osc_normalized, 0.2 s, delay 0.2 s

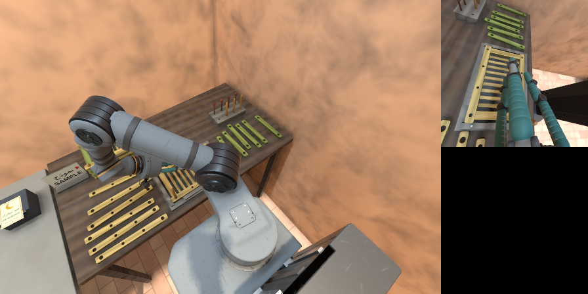R 454 -27 148, -4 -82 -58, -53 -47 71, 46. Base. Camera -1 125 861, 48 -35 -80, -59 -80 0

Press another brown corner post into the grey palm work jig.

[0.155, -0.256, -0.015, 0.005, 0.009, 0.022, 0.28, 0.000, 0.000, 0.000]
